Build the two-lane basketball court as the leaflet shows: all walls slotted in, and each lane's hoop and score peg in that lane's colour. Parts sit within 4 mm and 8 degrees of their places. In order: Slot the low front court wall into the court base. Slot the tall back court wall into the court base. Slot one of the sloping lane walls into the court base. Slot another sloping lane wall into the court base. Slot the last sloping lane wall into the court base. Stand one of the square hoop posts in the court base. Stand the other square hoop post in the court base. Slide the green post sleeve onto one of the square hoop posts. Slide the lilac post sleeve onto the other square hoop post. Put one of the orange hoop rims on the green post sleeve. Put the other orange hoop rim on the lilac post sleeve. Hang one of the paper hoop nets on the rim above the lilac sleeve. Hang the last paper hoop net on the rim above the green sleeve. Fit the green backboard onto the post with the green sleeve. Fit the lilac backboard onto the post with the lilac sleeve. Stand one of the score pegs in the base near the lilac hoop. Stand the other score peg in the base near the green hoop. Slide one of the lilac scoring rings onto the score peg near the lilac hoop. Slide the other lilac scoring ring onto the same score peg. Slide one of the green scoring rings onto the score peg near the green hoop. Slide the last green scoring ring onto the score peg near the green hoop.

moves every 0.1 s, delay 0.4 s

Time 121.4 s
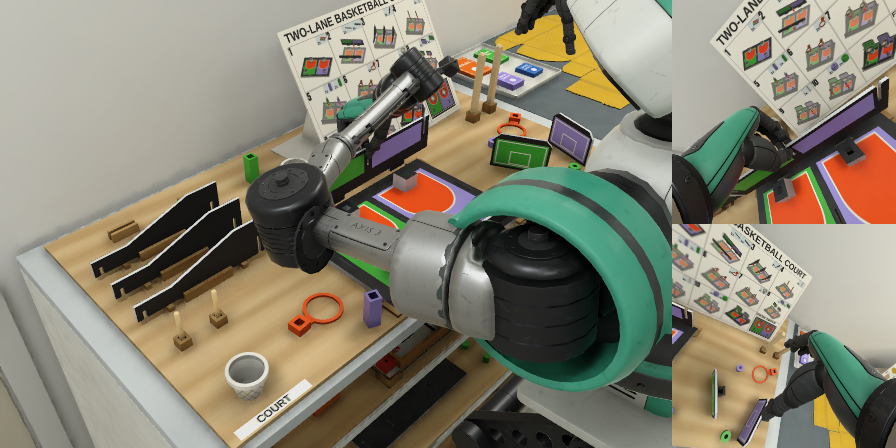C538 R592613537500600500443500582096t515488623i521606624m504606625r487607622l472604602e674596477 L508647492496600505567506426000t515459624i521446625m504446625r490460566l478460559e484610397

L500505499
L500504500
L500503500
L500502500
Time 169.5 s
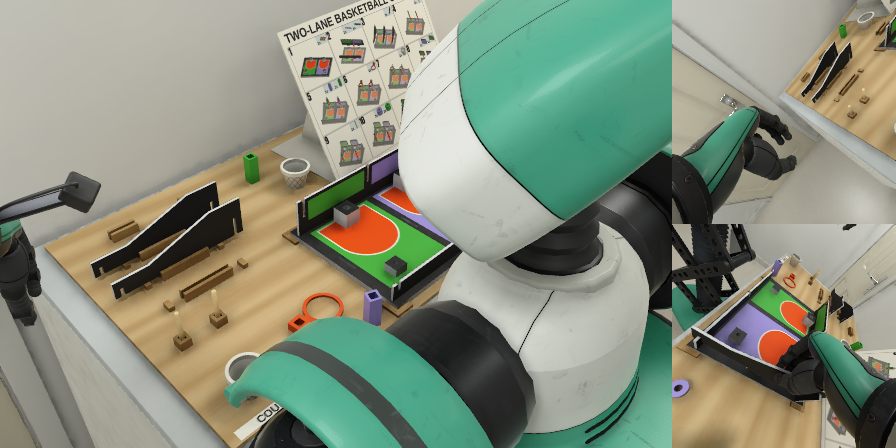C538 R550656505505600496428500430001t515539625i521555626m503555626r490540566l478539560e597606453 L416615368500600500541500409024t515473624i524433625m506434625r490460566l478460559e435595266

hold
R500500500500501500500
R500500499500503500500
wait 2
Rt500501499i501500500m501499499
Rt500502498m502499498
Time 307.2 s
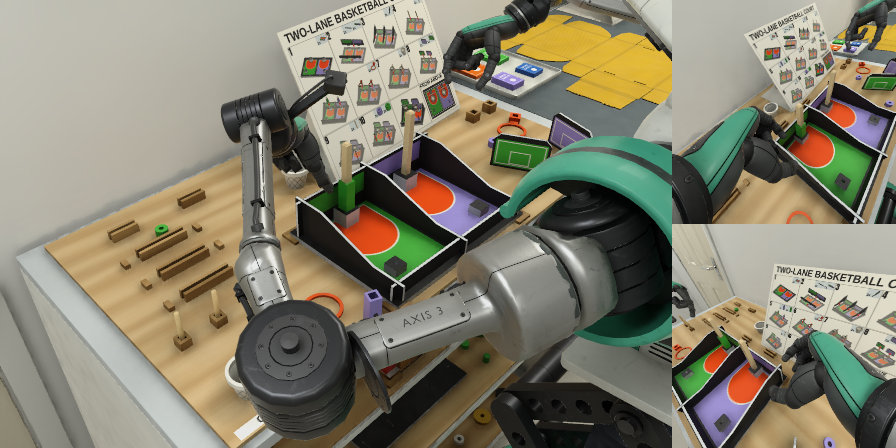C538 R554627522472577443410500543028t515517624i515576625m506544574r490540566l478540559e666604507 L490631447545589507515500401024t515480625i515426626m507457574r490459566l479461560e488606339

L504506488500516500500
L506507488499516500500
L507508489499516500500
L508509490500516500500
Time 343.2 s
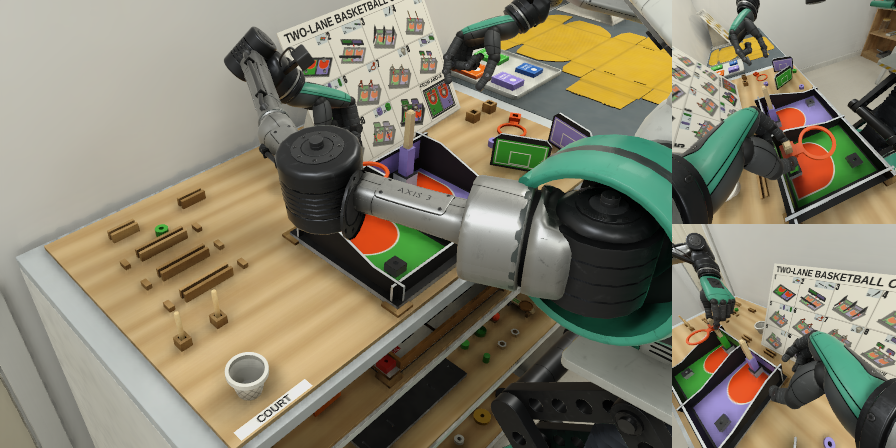C538 R554627522472577443410500543028t515517624i515576625m506544574r490540566l478540559e666603507 L500638474531589465426500433012t516475625i516440625m506456568r490458560l478459554e492600399

L501508500
L501506500
L500505500
L500504499
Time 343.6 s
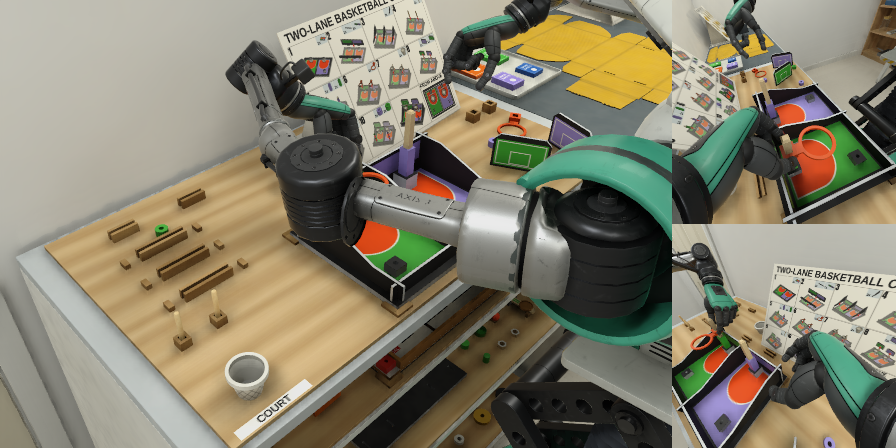C538 R554627522472577443410500543028t515517624i515576625m506544574r490540566l478540559e666603507 L500643474531589465426500433012t516475625i516440625m506456568r490458560l478459554e492602399

L500503499
hold
hold
hold
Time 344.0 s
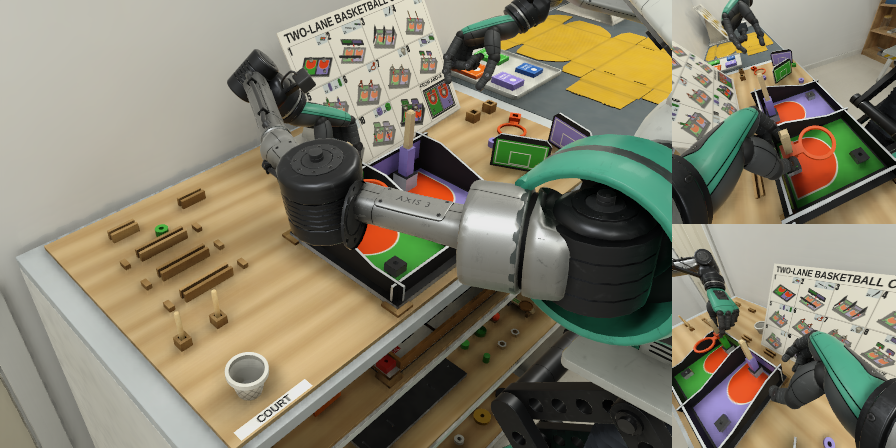C538 R554627522472577443410500543028t515517624i515576625m506544574r490540566l478540559e666603507 L500646474531589466426500433012t516475625i516440625m506456568r490458560l478459554e492603399

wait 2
Lt500496499i500503499
Lt500501500i500501500
Li500499500
Lt500502500i500498500
Lt500502500i500497500
Lt500503500
Lt500506500i500490500m500500502r500500502l500500502
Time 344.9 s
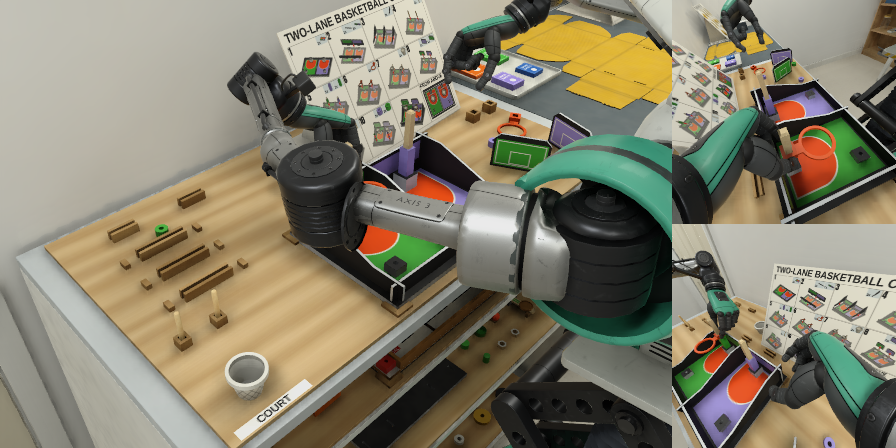C538 R554627522472577443410500543028t515517624i515576625m506544574r490540566l478540559e666603507 L500646474531589466426500433014t516476625i516439626m506456568r490458560l478459554e492603399

Lt499509500i499486500r500502503l501502503
Lt499506500m500500502r500502503l500501504
Lt499502499m500500502r500501503l500501503
Lt500499499m500501504
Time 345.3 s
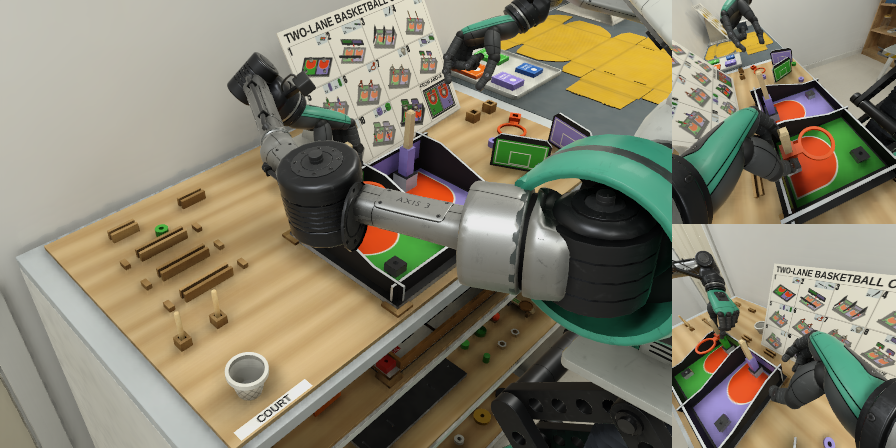C538 R554627522472577443410500543028t515517624i515576625m506544574r490540566l478540559e666603507 L500646474531589466426500433019t516479625i516435626m506456568r490458560l478459554e492603398

Lm500501504r500500502l500500501
hold
Lr500500501l501500501
hold
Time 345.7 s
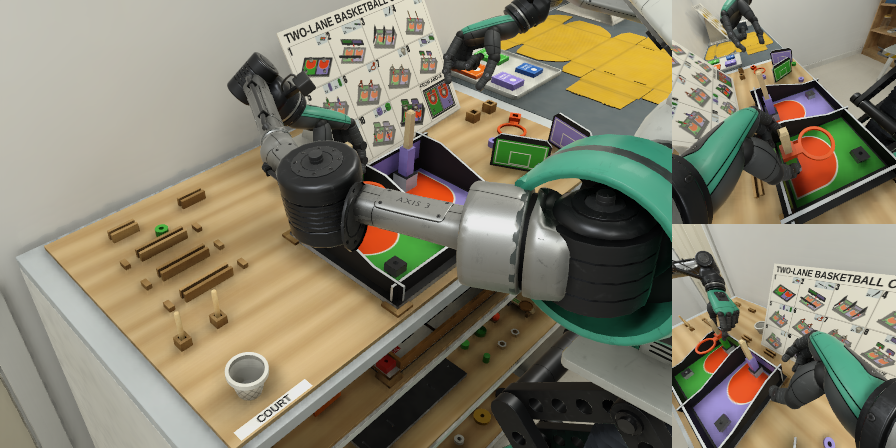C538 R554627522472577443410500543028t515517624i515576625m506544574r490540566l478540559e666603507 L500646474531589466426500433029t515484624i515423626m506456572r490460565l478461559e492603398

L500499500
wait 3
L499495502
L497489504
L495483506
L494480508
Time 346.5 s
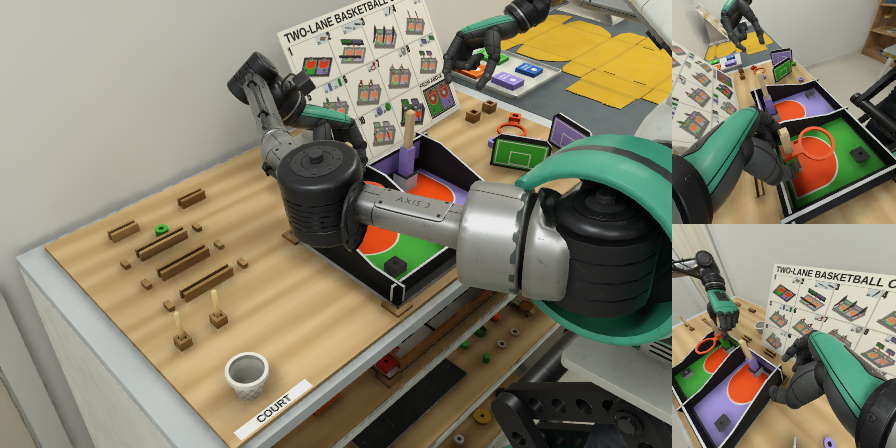C538 R554627522472577443410500543028t515517624i515576625m506544574r490540566l478540559e666603507 L500646474531589466426500433029t515484624i515423626m506457574r490460566l479461560e492603399

L493478509
L492478508
L488479505500499501500
L483481501501496502500
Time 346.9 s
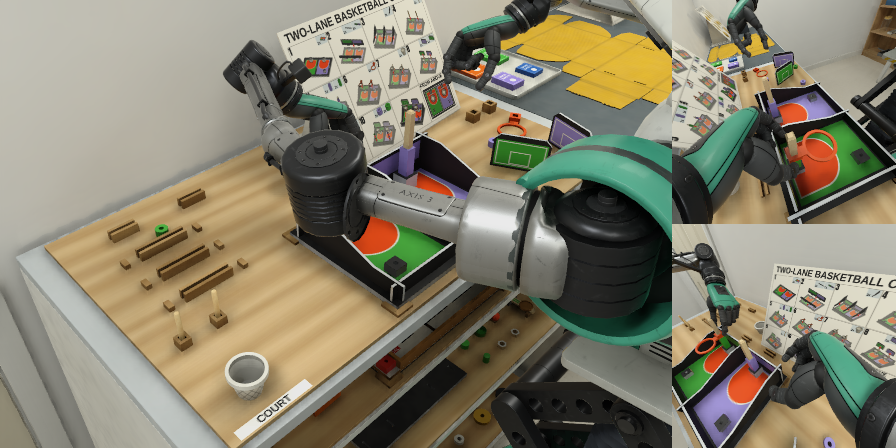C538 R554627522472577443410500543028t515517624i515576625m506544574r490540566l478540559e666603507 L498639477531589466426500433029t515484624i515423626m506457574r490460566l479461560e494600403

L475487494503492504500e491489488
L468493488504490505500e482493473
L465497484505488506500e479497467
L465500483505487506500e481501465
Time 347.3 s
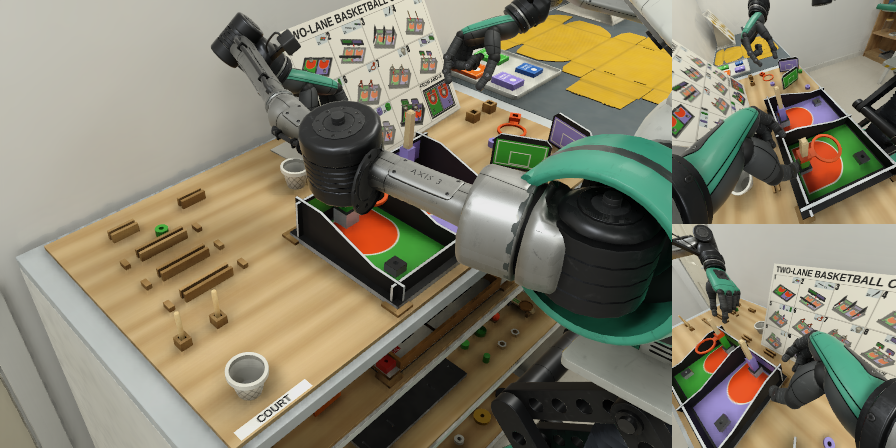C538 R554627522472577443410500543028t515517624i515576625m506544574r490540566l478540559e666603507 L493631479530589467427499431029t515484624i515423626m506457574r490460566l479461560e498595408

L466498483505488506500e485498466
L468502483505488506500
L474500487504490505500
L482499492503494503500
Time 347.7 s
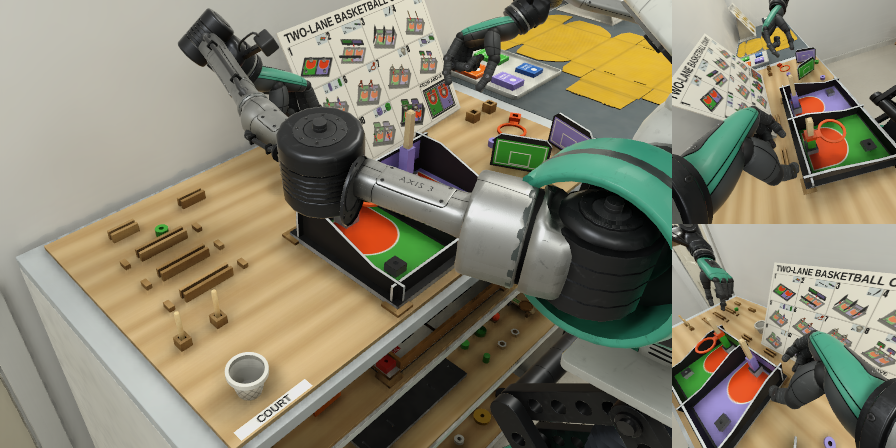C538 R554627522472577443410500544028t515517624i515576625m506544574r490540566l478540559e666603507 L476629473527594480442499418029t515484624i515423626m506457574r490460566l479461560e490593395

L491500496502497502500
hold
hold
hold
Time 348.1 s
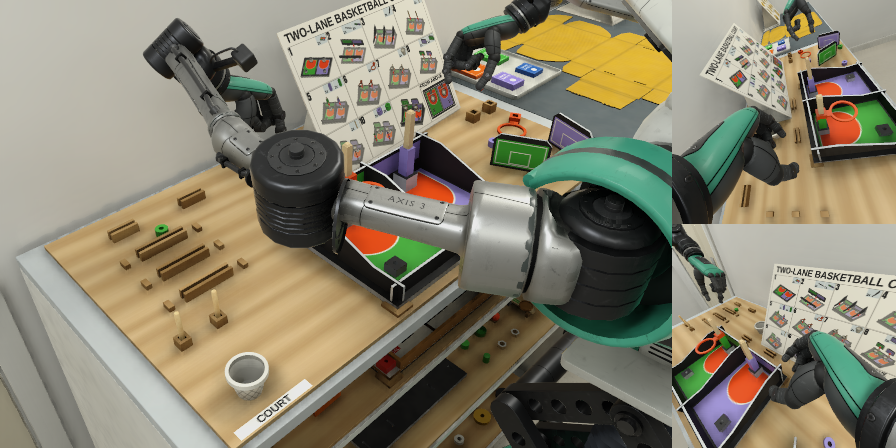C538 R554627522472577443410500544028t515517624i515576625m506544574r490540566l478540559e666604507 L466630468523596488453500412029t515484624i515423626m506457574r490460566l479461560e486593385

hold
R506503506501499499500
R513506513502499499500
R520510520503499498500
R525512525504498498500
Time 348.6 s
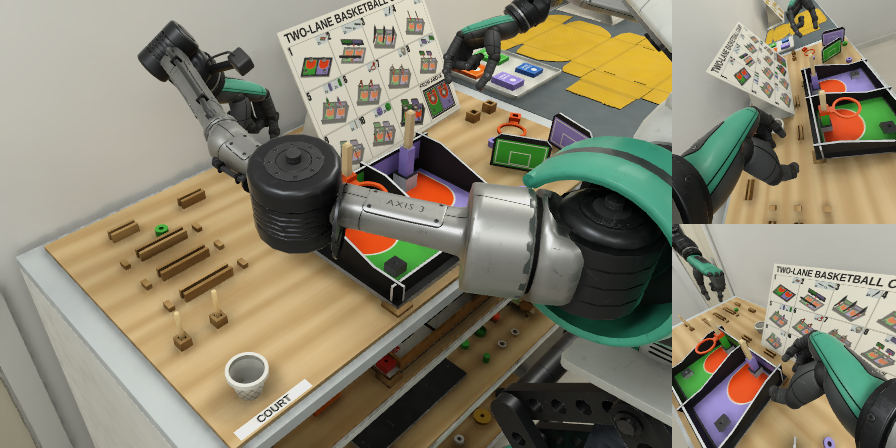C538 R554627522472577443410500543028t515517624i515576625m506544574r490540566l478540559e666604507 L466630468523597488453500412029t515484624i515423626m506457574r490460566l479461560e486593384

R527512528505498498500
R527513528505498498500
R526513528505497498500
R526512528505497498500
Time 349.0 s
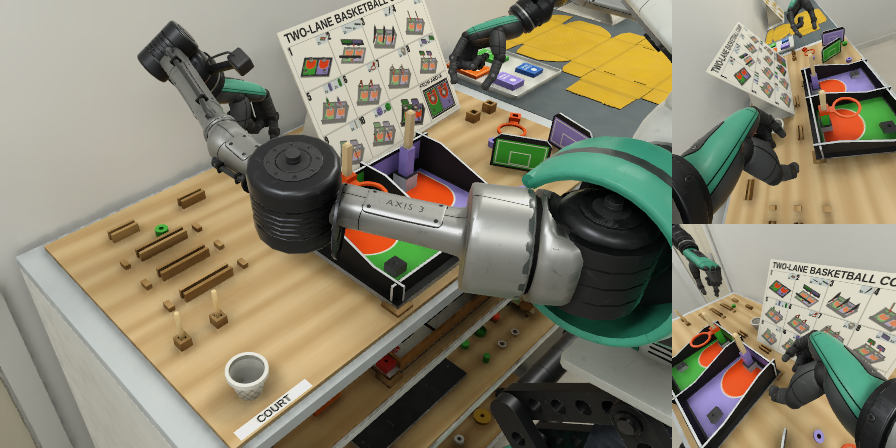C538 R562631530475580446409500542028t516517624i515576625m506544574r490540566l478540559e669603506 L466630468523597488453500412029t515484624i515423626m506457574r490460566l479461560e486593384

R526513528505498497500
R527514527505498497500
R525514526504498498500
R523515524504498499500
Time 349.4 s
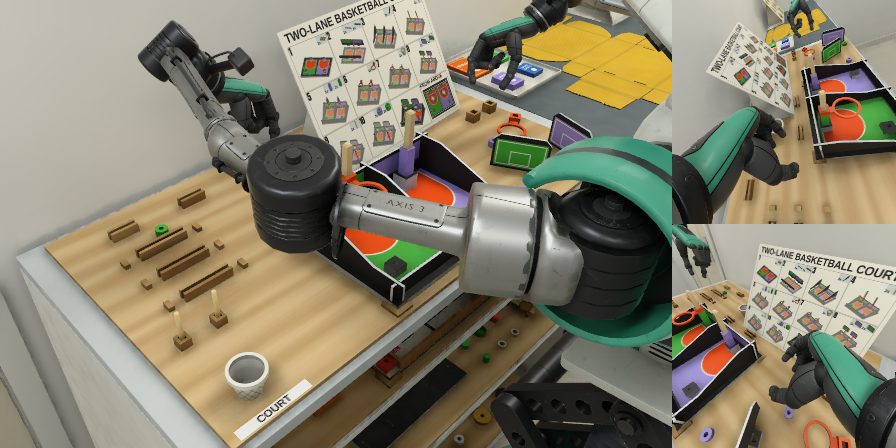C538 R572636541478584450408499539028t516517624i515576625m506544574r490540566l478540559e670604505 L466630468523597488453500412029t515484624i515423626m506457574r490460566l479461560e486593384

R519517522503498499500
R516517520503499498500
R513517518
R511518516502499499500
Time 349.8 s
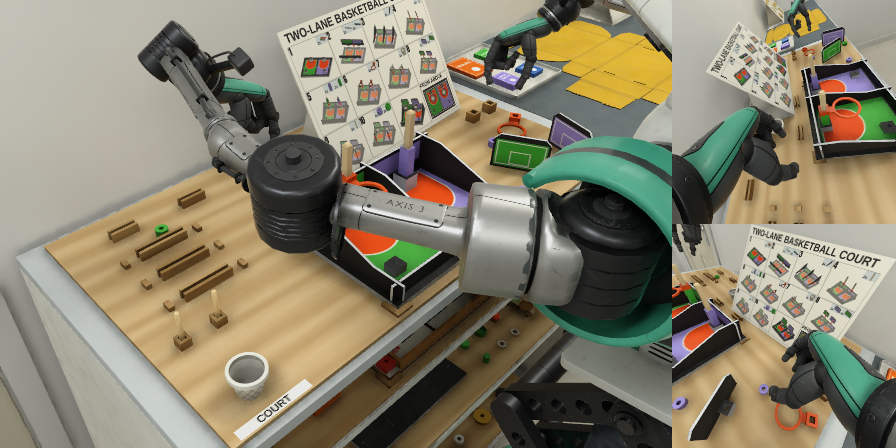C538 R584643554483588456407500536028t516517624i515576625m506544574r490540566l478540559e669605505 L466630468523597488453500412029t515484624i515423626m506457574r490460566l479461560e486593384

R510518515502499499500
R510517515502499499500
R510517515
R509517515502499500500
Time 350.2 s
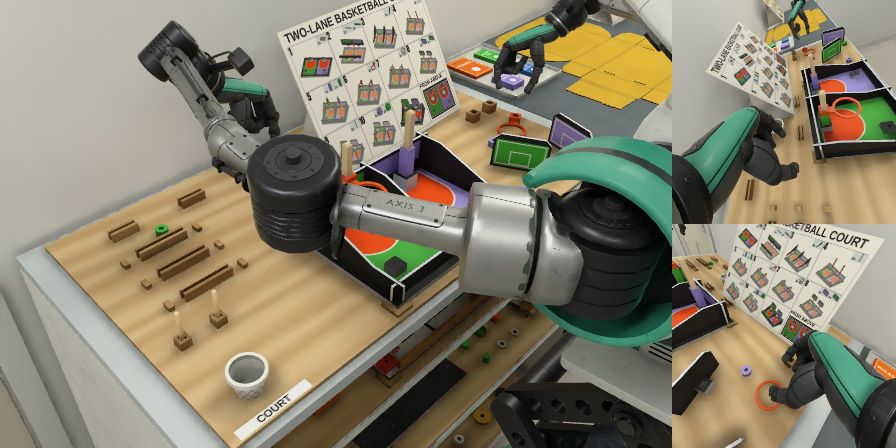C538 R590651562485589458406500534028t516517624i515576625m506544574r490540566l478540559e666608507 L466630468523597488453500412029t515484624i515423626m506457574r490460566l479461560e486593384

R507514512
R505509508501499499500
R503504504
hold
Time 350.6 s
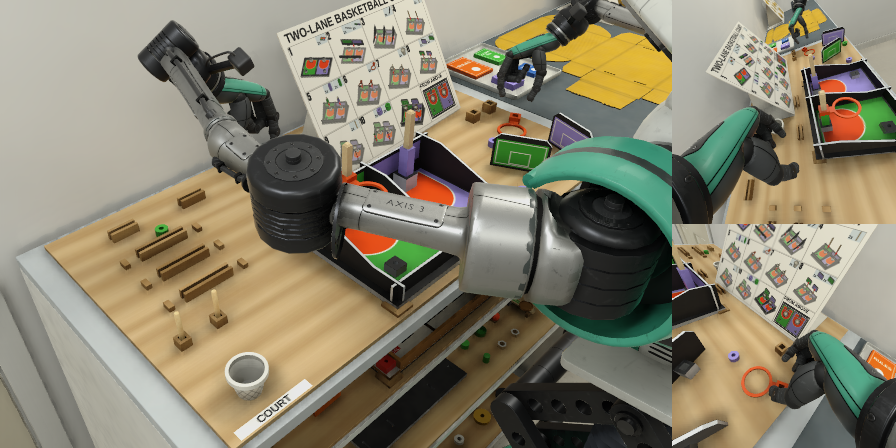C538 R594658568486590459406500533028t516517624i515576625m506544574r490540566l478540559e660611508 L466630468523597488453500412029t515484624i515423626m506457574r490460566l479461560e486593384

hold
R500500500
hold
hold
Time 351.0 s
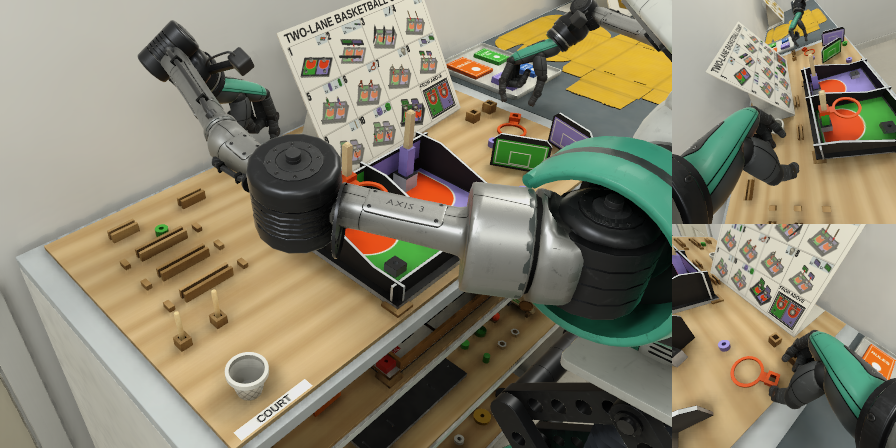C538 R595661571487591460405500532028t516517624i515576625m506544574r490540566l478540559e657612509 L466630468523597488453500412029t515484624i515423626m506457574r490460566l479461560e486593384

hold
hold
hold
R501499501
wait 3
R499503498t500502500i500499500
R499506497t500506499i500494499m500500498r500500499l501500499e504498499
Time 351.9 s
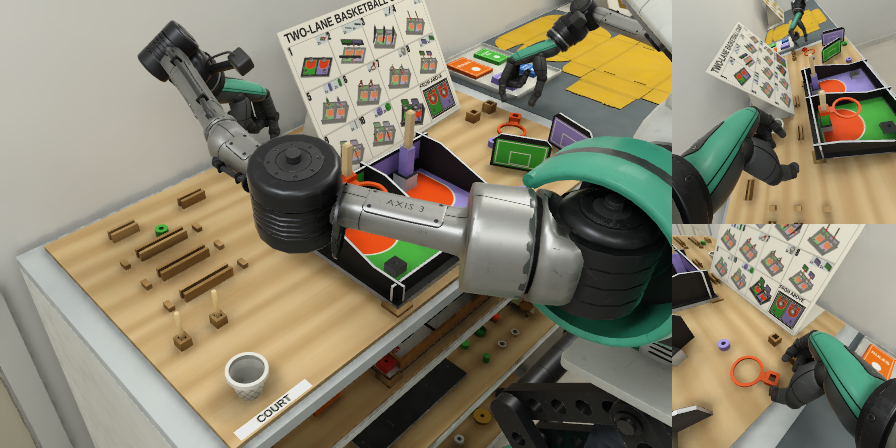C538 R596661572487591460405500532028t516517624i515576625m506544574r490540566l478540559e657612509 L466630468523597488453500412029t515484624i515423626m506457574r490460566l479461560e486593384

R500509496t500501500i500499500m499500500r500500501l501499500e505499498
R500511496t500505500i501496500m500500499r500500499e505502497
R499512494500501501500t500499501i500501501m500500501r500500501l500500501e505503497
R499512494
R499509496t499498500i499502500
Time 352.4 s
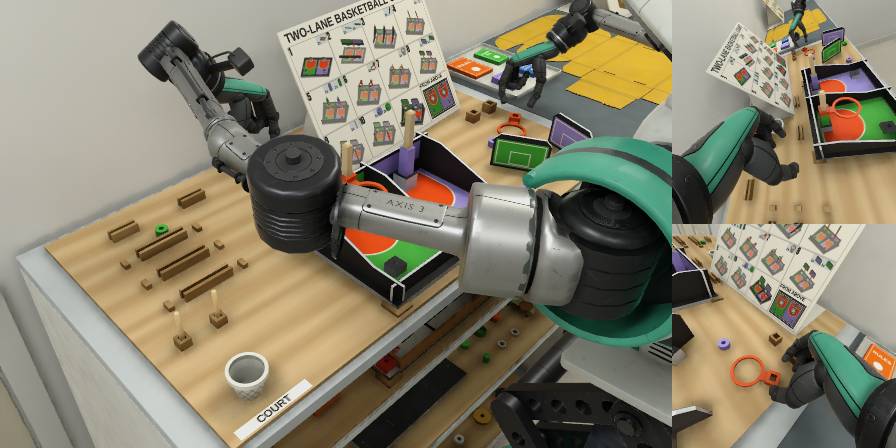C538 R595664571487591460405500532022t516521624i515573625m506544573r490540565l479539559e658612509 L466630468523597488453500412029t515484624i515423626m506457574r490460566l479461560e486594384

R499508497
hold
hold
hold
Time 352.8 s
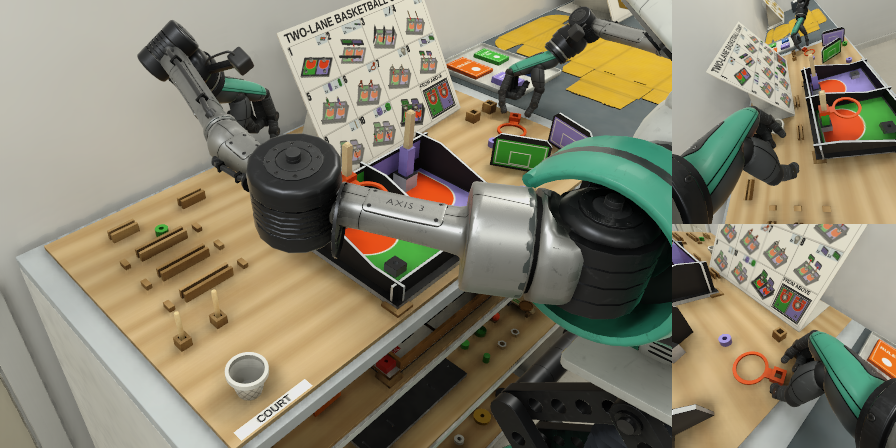C538 R595669569486591461406500533024t515520625i515574626m506543574r490540566l479539560e659613508 L466630468523597488453500412029t515484624i515423626m506457574r490460566l479461560e486593384

hold
hold
Rt500505500i500495500
hold
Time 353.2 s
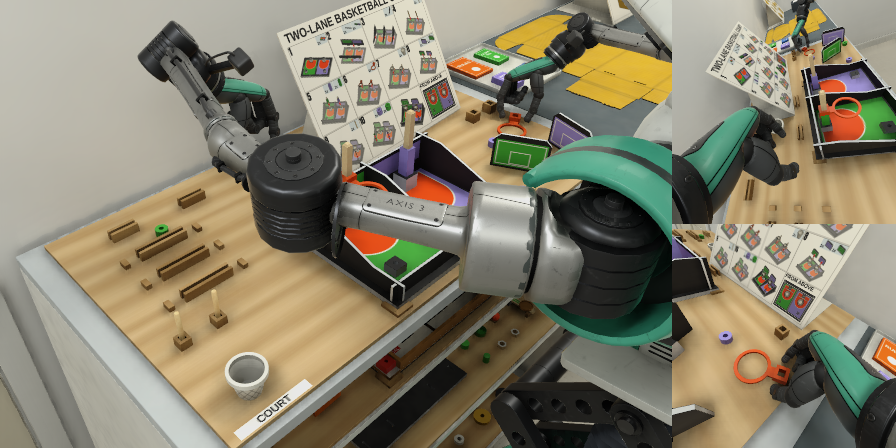C538 R595670568486591461406500533024t515520624i515574625m506543574r490540566l479539560e660613508 L466630468523597488453500412029t515484624i515423626m506457574r490460566l479461560e486593384

Rt500505500i500495500
Rt500504500i500495500
Rt500504500i500495500
Rt500504500i500495500
Rt500504500i500495500
Rt500504500i500495500
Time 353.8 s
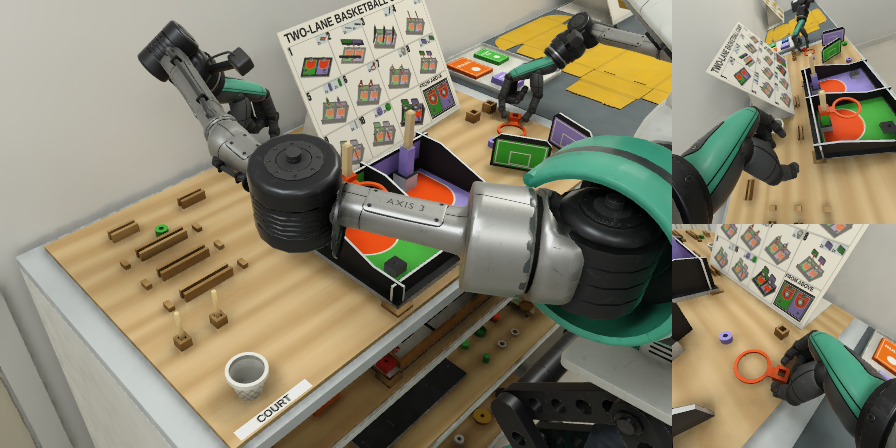C538 R595670568486591461406500533016t515525624i515569625m506543574r490540566l479539560e660613508 L466630468523597488453500412029t515484624i515423626m506457574r490460566l479461560e486593384

Rt500502499i500497499
Rt500507498i501493498m500500498r500500498l500500498
Rt501510497i502490497m500500497r500500497
Rm500500497l501500497
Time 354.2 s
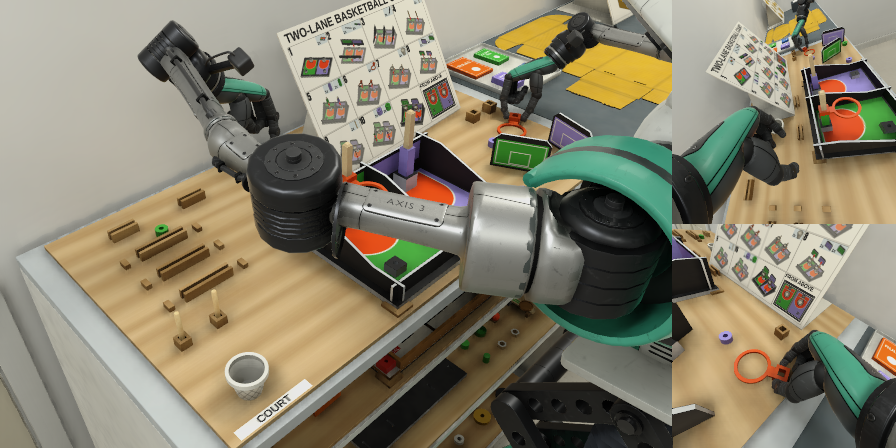C538 R595670568486591461406500533010t515528625i515565626m506543574r490540566l479539560e660613508 L466630468523597488453500412029t515484624i515423626m506457574r490460566l479461560e486593384

Rt501511497i501490497m500500497r500500497
Rm500500497r500500497l501501497
Rt501510498m500500497
R500499500m500500497r500500497l500500498
R500498500m500500497l500500498
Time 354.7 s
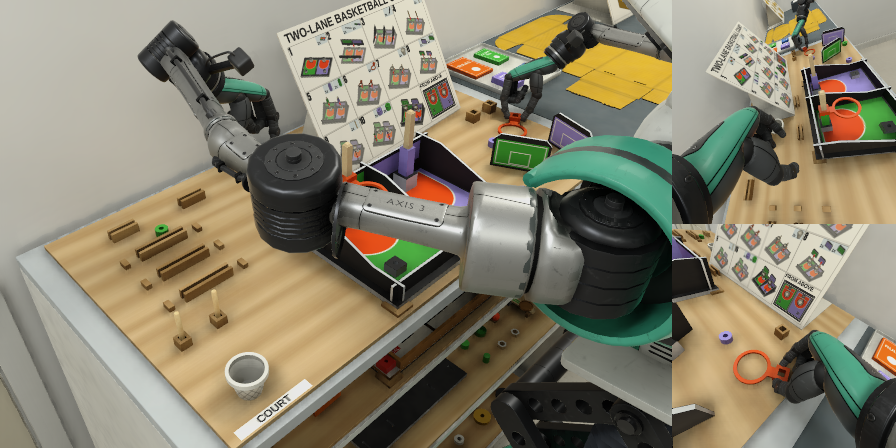C538 R595670568486591461406500533009t515529624i516564625m506544571r490540563l479539557e660613508 L466630468523597488453500412029t515484624i515423626m506457574r490460566l479461560e486593384

R500496500
R501495500m500500497r500501497l500501498
R501494499
R500493499
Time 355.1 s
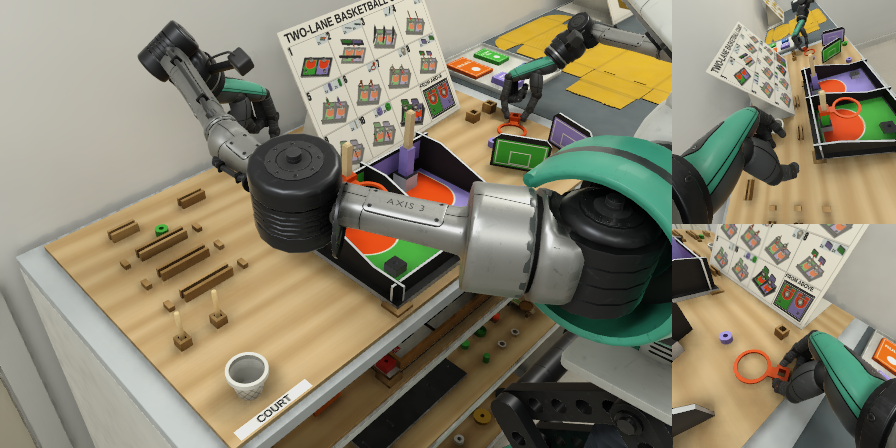C538 R595669568486591460406500533009t515529624i515563625m507544567r490540560l479540554e660613508 L466630468523597488453500412029t515484624i515423626m506457574r490460566l479461560e486593384

R500493500m500501498r500501499l500501499
R499494500
R500496500
R500498500r500501499
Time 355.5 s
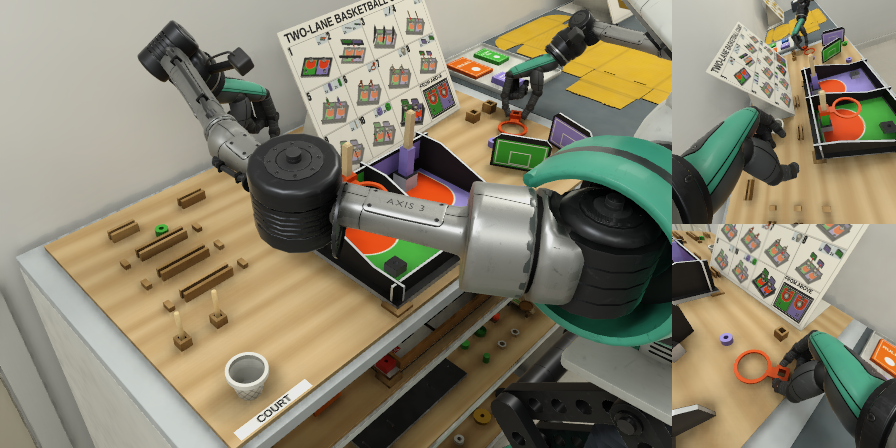C538 R595667568486591461406500533009t515529624i515563625m507544564r490541557l479541552e661612508 L466630468523597488453500412029t515484624i515423626m506457574r490460566l479461560e486593384

hold
hold
hold
hold
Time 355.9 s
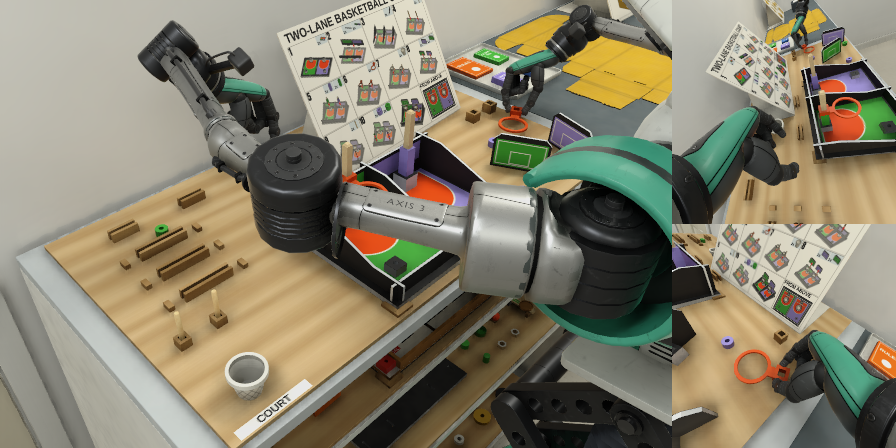C538 R595666568486591460406500533010t515529624i515563625m507545563r490542557l478542551e661612508 L466630468523597488453500412029t515484624i515423626m506457574r490460566l479461560e486593384

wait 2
R500497500
R500494499
R498488497500498500500
R496483495500497500500
R491480490500494500500
R486480485500491499500
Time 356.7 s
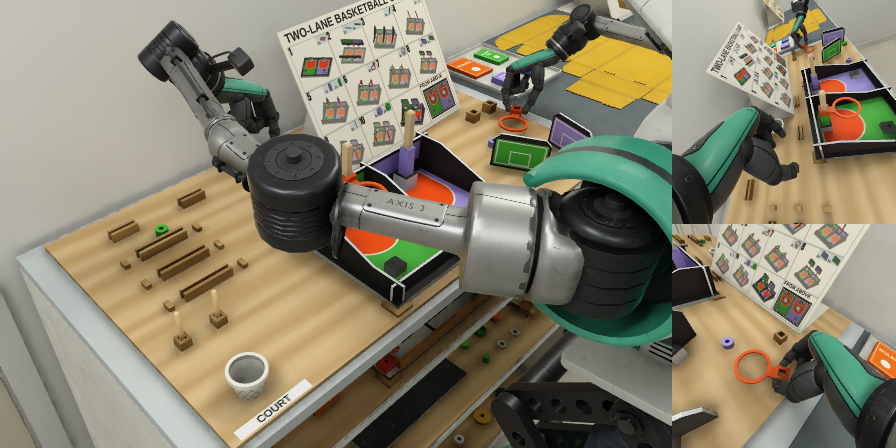C538 R595664568486591460405500533010t515529624i515563625m507545563r490543556l478542551e661611508 L466630468523597488453500412029t515484624i515423626m506457574r490460566l479461560e486593384

R483479483500490500500
R483479482500490500500
R483479482499490500500
R483479482499490500500
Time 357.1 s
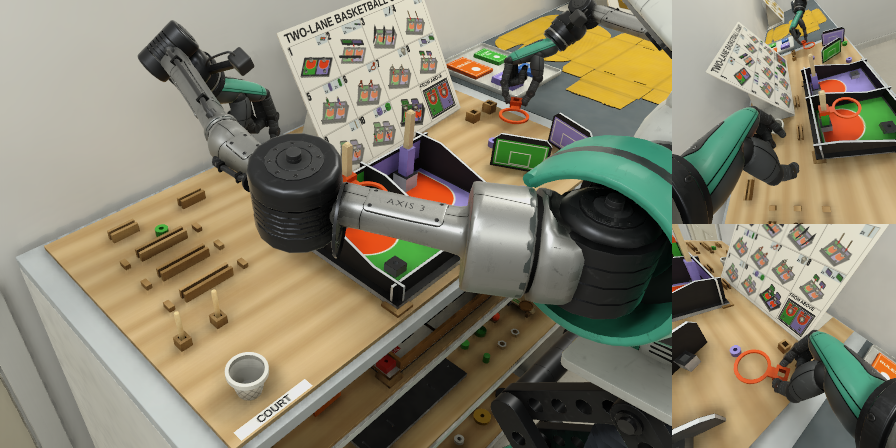C538 R591657564490591460403500525010t515529624i515563625m507545563r490543556l478542551e661609508 L466630468523597488453500412029t515484624i515423626m506457574r490460566l479461560e486593384

R483479482499490500500
R483479482499490500500
R483480482500490500500
R483481482500490500500
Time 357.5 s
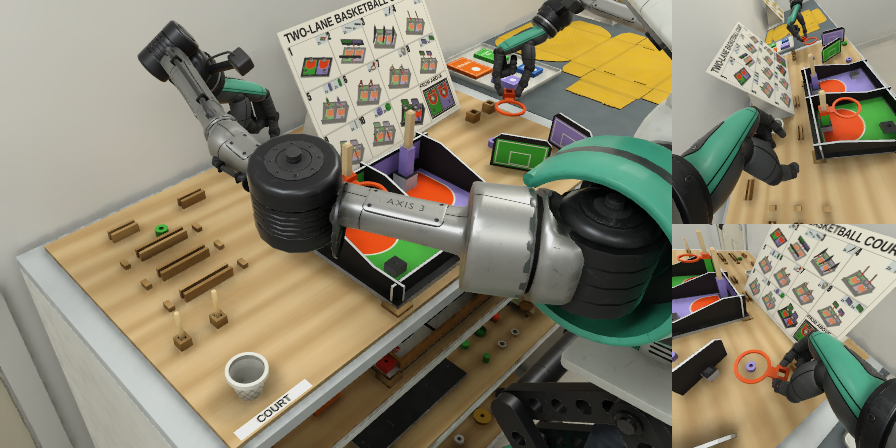C538 R583647555497591458400500508010t515529624i515563625m507545563r490543556l478542551e658608509 L466630468523597488453500412029t515484624i515423626m506457574r490460566l479461560e486593384

R482482481500490500500e487495505
R481483480499490500500e486495505
R480485480499490500500e485497504
R479487480500490500500
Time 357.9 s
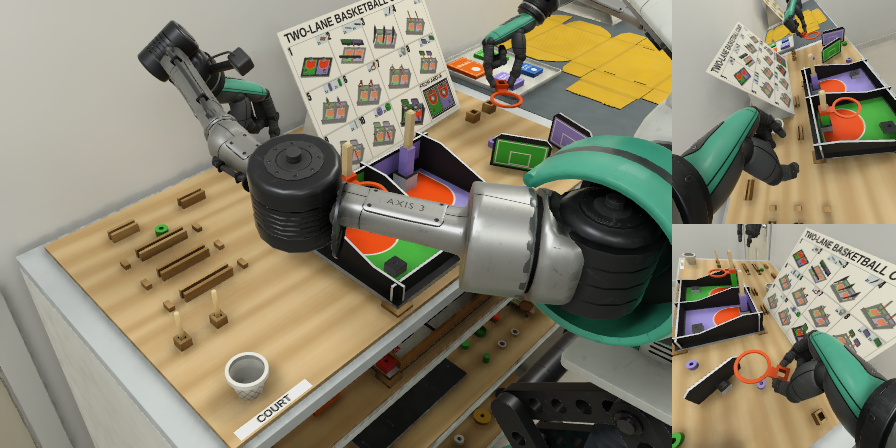C538 R577639549502591458400500495010t515529624i515563625m507545563r490543556l478542551e654607511 L466630468523597488453500412029t515484624i515423626m506457574r490460566l479461560e486593384

R479489479500490500500
R479490478499491500500
R479492478499491500500
R478493479500491500500
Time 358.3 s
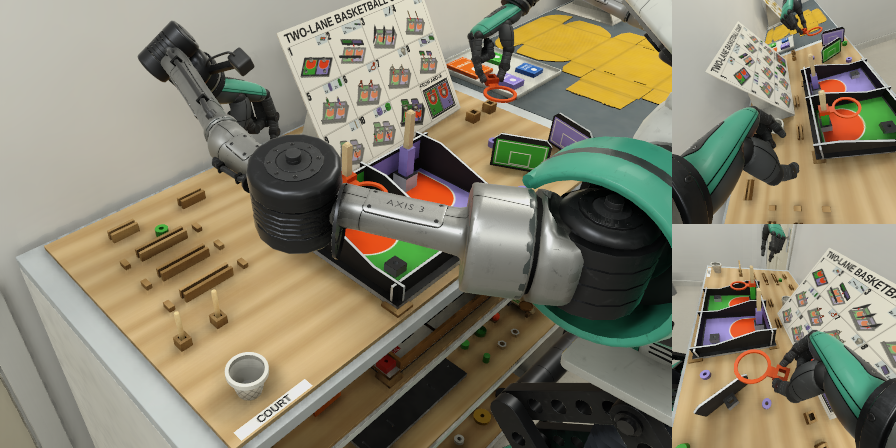C538 R568632539510591459402500478010t515529624i515563625m507545563r490543556l478542551e648606512 L466630468523597488453500412029t515484624i515423626m506457574r490460566l479461560e486593384

R478493479500491500500
R478493479500491500500
R478493479500492500500
R478493479500492500500e478495500
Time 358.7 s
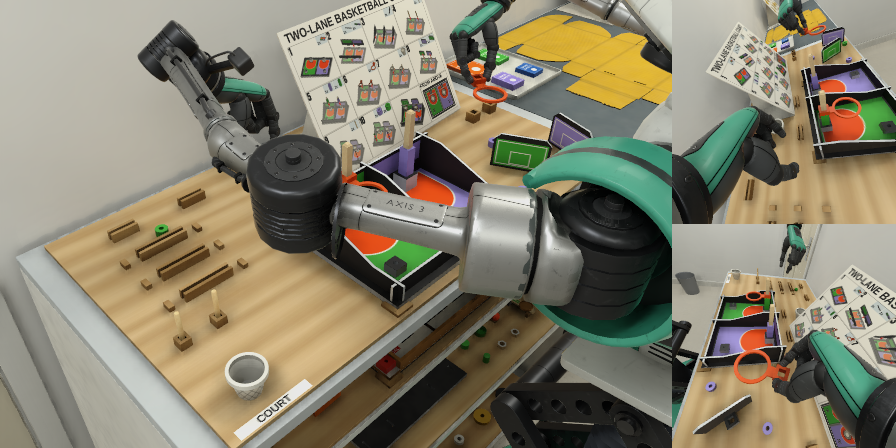C538 R559629530515590460406500465010t515529624i515563625m507545563r490543556l478542551e640606513 L466630468523597488453500412029t515484624i515423626m506457574r490460566l479461560e486593384

R478492478500491500500
R478492478500491500500
R478493478500491500500
R478493478500491501500
